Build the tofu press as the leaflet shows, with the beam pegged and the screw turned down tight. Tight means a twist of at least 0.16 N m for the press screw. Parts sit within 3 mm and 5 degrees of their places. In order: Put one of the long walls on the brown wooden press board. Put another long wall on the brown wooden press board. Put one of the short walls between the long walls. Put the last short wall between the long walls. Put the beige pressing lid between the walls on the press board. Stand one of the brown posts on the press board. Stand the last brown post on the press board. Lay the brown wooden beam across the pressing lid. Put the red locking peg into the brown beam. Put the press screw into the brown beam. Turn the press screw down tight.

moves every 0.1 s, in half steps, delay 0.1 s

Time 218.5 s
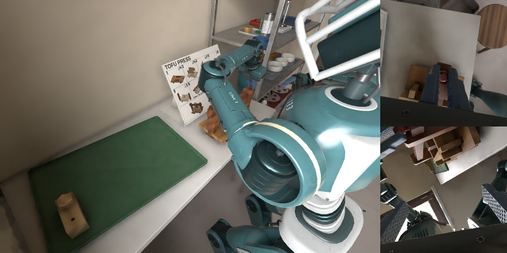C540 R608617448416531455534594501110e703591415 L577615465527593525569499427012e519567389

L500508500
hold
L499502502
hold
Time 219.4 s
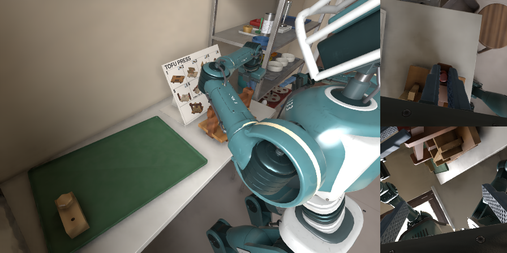C540 R608617448416531455534594501110e703591415 L577617465527593525569499427016e519568389

hold
hold
hold
L501488498
L499476497
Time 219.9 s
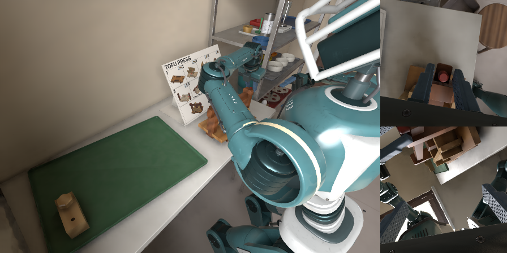C540 R608617448416531455534594501110e703591415 L577617465527593525569499427028e519568389

L493464495500496500500
L485458489498492499500
L472462478497486501500e472466484
L459476468496480500500e457468478
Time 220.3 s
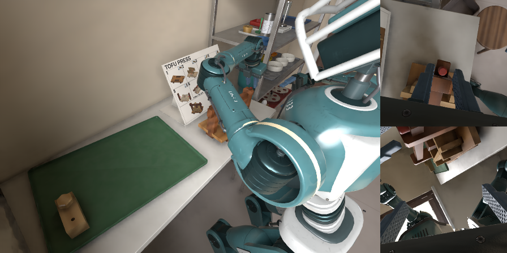C540 R608617448416531455534594501110e703591415 L575609463527593525572499430028e515562387

L443488455495474502500e440468466
L432494444492468503500
L426494439492464503500
L424496438492464503500
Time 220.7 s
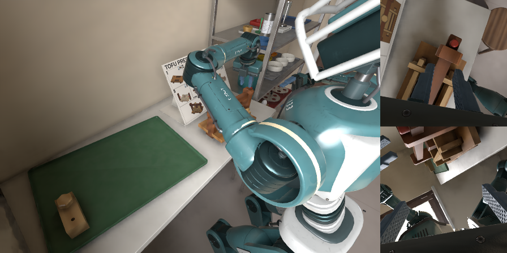C540 R608617448416531455534594501110e703591415 L565606454521594526583498444028e505557381

L422496437492464503500
L423498435490464502537
L423498435490464502500
L425498436492464503500
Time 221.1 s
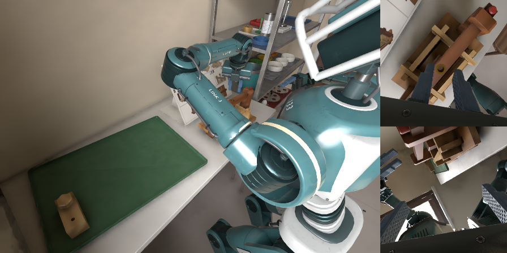C540 R608617448416531455534594501110e703591415 L549606440512596526595497468031e492552370

L422498437492462503500
L420500438492462503500
L420502438491464501500e459488433
L420506436492464499500
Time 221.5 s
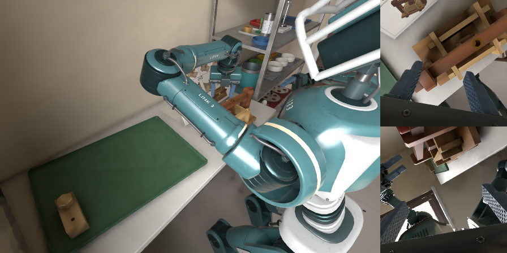C540 R608617448416531455534594501110e703591415 L532605426504597523600497496065e482549356

L422508437494464500500
L420510436494464500500
L418512438494464498500
L416514437495464496500
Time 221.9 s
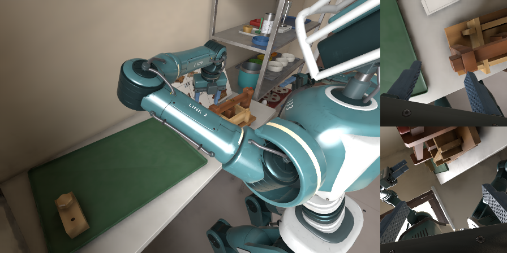C540 R608617448416531455534594501110e703591415 L516607413499598519597497522065e474549340

L416512437495464496500
L418510436494464498500e481516416
L420510438494464498500e488514419
L416510437495464496500
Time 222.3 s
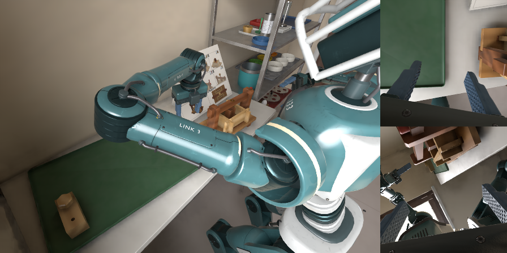C540 R608617448416531455534594501110e703591415 L498609398497599515588495548065e468553322

L417512435495464496500
L418512436494464498500
L418514436494464498500
L418514436495464496500
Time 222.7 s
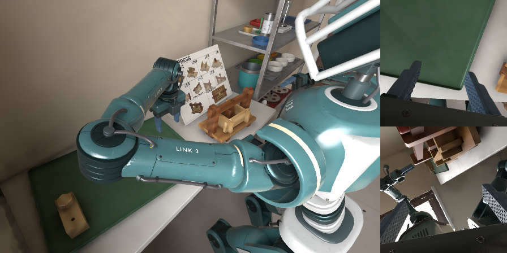C540 R608617448416531455534594501110e703591415 L480612384497599512572494570065e467560305

L421518435495464496500
L421518435494464498500
L417516433494464498500
L417514435497464497500
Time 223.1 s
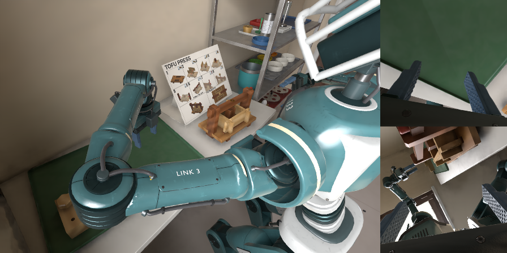C540 R608617448416531455534594501110e703591415 L463615370497600507550495586065e469567291

L417512435496464498500
L420512436494464498500
L420512436494464498500
L421514439497466497500
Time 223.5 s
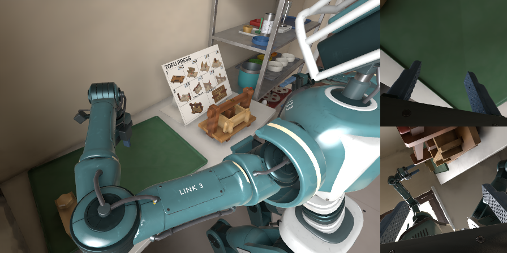C540 R608617448416531455534594501110e703591415 L446618355499600504525496597065e471573283

L425518441497468497500
L431520447496472498500e504500495
L435522453496476498500e500498500
L441522460498482499500e498498506
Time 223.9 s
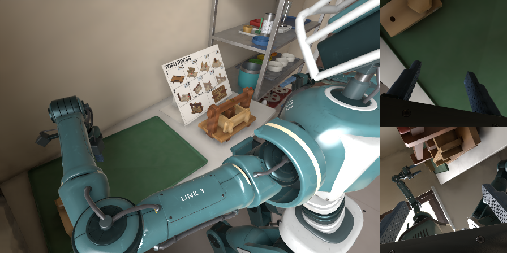C540 R608617448416531455534594501110e703591415 L430622342501600502501498600065e472574280

L447526467497486501500e497498507
L449526472499488502500e495496511
L451528473499490502500
L451528473500490500500
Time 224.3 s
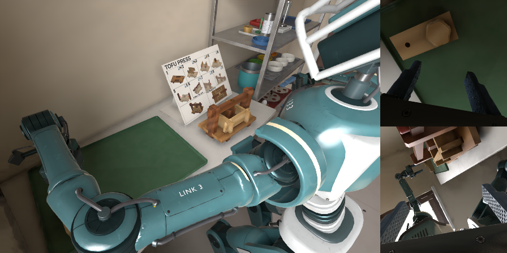C540 R608617448416531455534594501110e703591415 L418627334501600501489500599065e472574282

L460524477500492500500
L470518483499494502500
L484508491
hold
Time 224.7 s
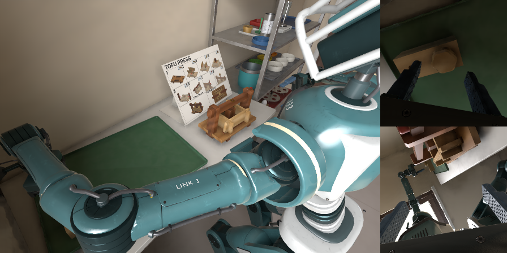C540 R608617448416531455534594501110e703591415 L409633329501600501483500599065e470574285

L500500500
hold
L500502500
L500510500
L501520503
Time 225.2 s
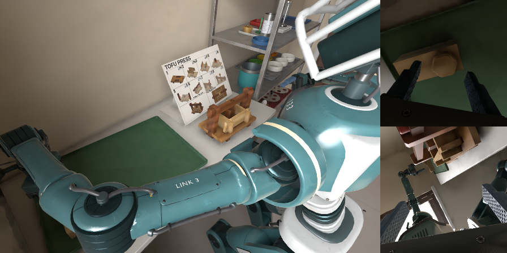C540 R608617448416531455534594501110e703591415 L409633329501600500483500599065e470574286

L501526503502498501500
L502526501
L503526499
L502524501
